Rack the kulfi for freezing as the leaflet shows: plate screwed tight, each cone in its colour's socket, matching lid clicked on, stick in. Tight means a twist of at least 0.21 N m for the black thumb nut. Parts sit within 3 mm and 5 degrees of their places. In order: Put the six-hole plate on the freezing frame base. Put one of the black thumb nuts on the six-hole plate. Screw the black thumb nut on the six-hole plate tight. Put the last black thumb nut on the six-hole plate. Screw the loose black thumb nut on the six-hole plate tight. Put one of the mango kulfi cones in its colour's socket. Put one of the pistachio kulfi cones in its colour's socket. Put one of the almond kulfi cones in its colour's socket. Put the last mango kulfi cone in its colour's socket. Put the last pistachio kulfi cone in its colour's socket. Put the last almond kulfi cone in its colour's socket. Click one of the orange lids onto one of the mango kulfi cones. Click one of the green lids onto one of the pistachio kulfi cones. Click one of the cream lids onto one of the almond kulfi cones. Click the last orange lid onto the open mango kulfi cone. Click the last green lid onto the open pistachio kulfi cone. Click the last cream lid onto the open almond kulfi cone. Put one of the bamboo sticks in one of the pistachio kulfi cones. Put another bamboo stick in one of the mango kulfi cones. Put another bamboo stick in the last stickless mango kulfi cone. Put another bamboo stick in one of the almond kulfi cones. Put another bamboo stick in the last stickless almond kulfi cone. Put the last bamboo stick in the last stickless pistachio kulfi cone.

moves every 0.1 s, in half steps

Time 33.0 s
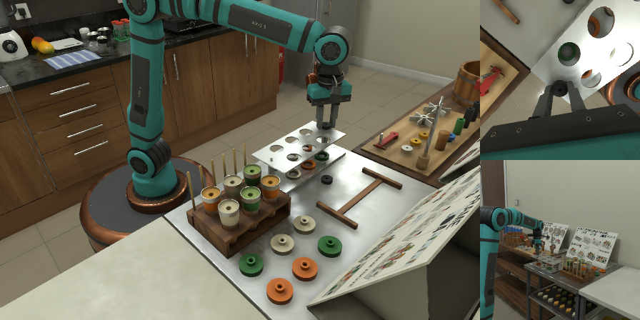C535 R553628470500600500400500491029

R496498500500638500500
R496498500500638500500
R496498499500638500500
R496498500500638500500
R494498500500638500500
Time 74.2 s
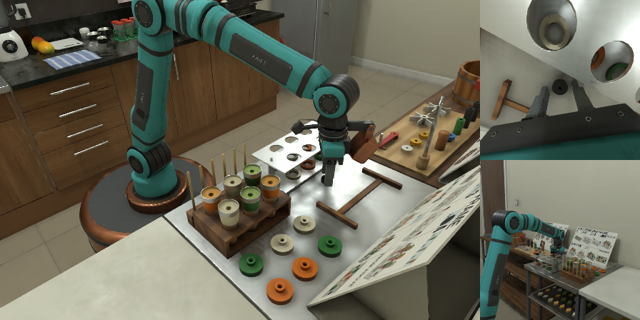C535 R548645429500600500508500600044

R498504500500500500460
R498500500500500500460
R498498500500500500460
R500498502498500500471
R500494502
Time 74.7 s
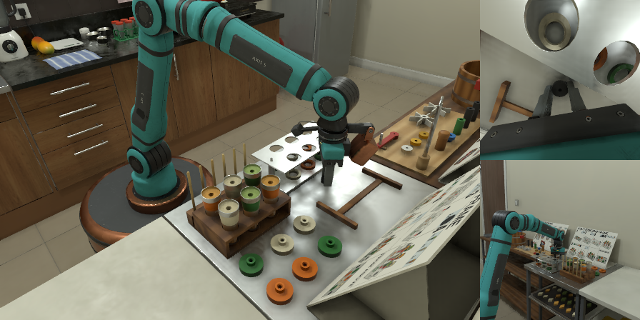C535 R548645429500600500508500600029

R500484502
R498466500
R498434500
R496408500500498500500
R486400503500488500500
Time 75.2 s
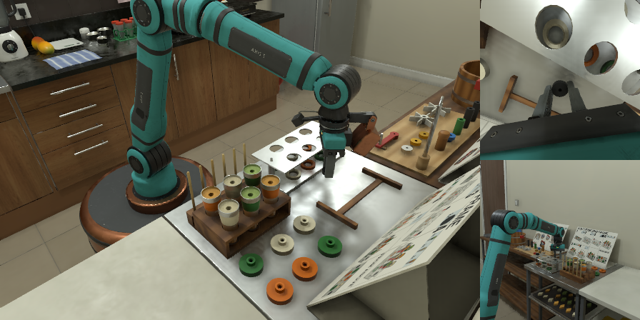C535 R548636429500600499508501600029

R476410504502472500500
R464434504502446500500
R458458503500420500500
R450476502500404500500
R444482505500398500500
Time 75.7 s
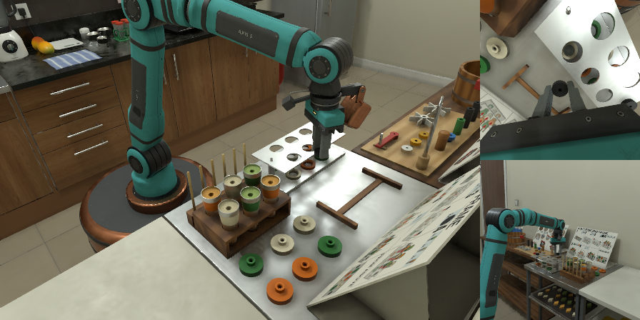C535 R541623430500600500465500594029

R441486504500398500500
R440488505499396502500
R441488504499396502500
R442488505500396503500
R440488504501396502500
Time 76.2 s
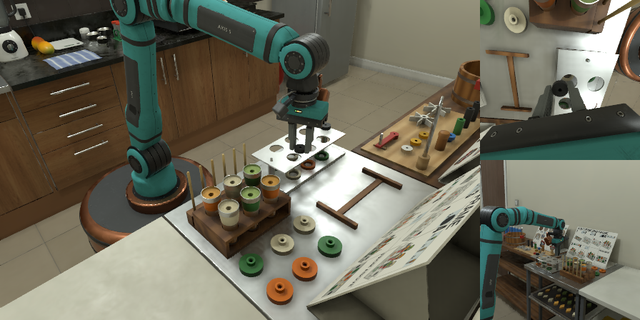C535 R528621430500600500409501542029

R440488504501396502500
R441488504500396500500
R442492505500398500500
R446500504500402500500
R455512503500412502500
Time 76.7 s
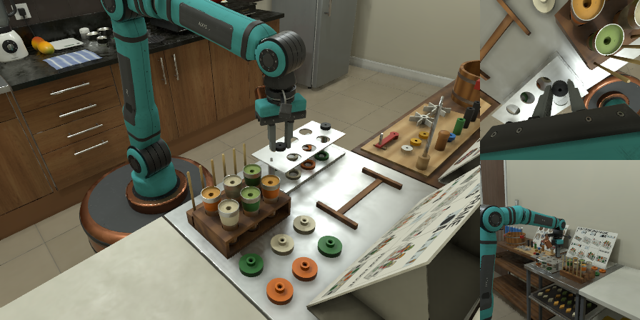C535 R516619431501600500406501467029

R467522503499440502500
R480528503
R489522502
hold
hold
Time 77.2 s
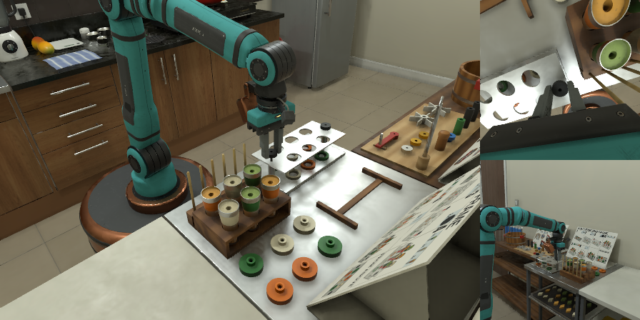C535 R511624431500600500418500443029

hold
R499500502
hold
R501504503
R499508502
R499512502
